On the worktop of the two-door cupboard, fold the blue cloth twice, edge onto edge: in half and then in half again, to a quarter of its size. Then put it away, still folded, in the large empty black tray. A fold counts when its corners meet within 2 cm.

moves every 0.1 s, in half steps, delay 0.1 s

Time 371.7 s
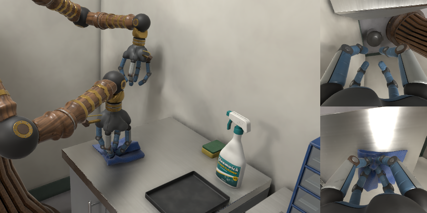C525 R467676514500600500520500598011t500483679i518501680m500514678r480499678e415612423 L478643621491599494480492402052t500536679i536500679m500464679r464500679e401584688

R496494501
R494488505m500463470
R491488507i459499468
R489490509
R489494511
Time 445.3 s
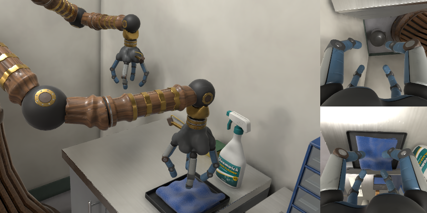C525 R534658459500600500600500491073t500453679i547500679m500546679r453500679e435589424 L472644619500600500480500402100t500560679i560500679m500441679r441500679e395585689

R443462537e480510478
R433462544
R433468544
R432474546
R432476546e485514494
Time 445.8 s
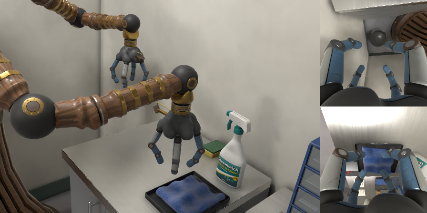C525 R521650468501600499600498491073t500453679i547500679m500546679r453500679e429594419 L472644619500600500480500402100t500560679i560500679m500441679r441500679e395585689

R430480547e494490479
R430482547e501464466
R428486548e506454465
R432488546e508460474
R455494527e506478488
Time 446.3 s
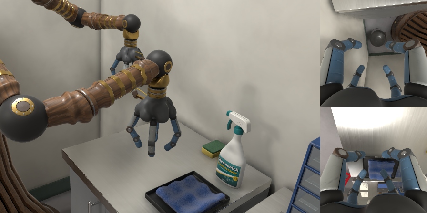C525 R502645482502600499600498491074t500453679i547500679m500546679r453500679e426590412 L472644619500600500480500402100t500560679i560500679m500441679r441500679e395585689

R483498508
hold
hold
R497498500
hold
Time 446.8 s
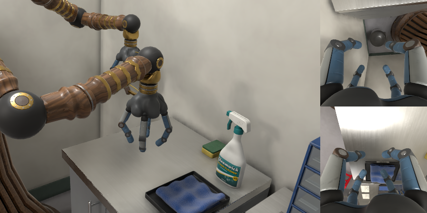C525 R497644485501600499600499491074t500453679i547500679m500546679r453500679e426588409 L473644619500600500480500402100t500560679i560500679m500441679r441500679e395585689

R496498501
hold
hold
hold
hold
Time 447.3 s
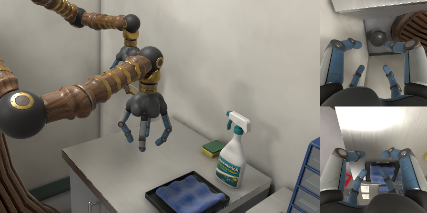C525 R497644486500600500600500491074t500453679i547500679m500546679r453500679e426588410 L472644619500600500480500402100t500560679i560500679m500441679r441500679e395585689

R497498500
hold
hold
hold
hold
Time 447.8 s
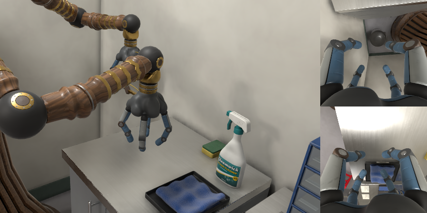C525 R497644486500600500600500491074t500453679i547500679m500546679r453500679e426588410 L472644619500600500480500402100t500560679i560500679m500441679r441500679e395585689

done
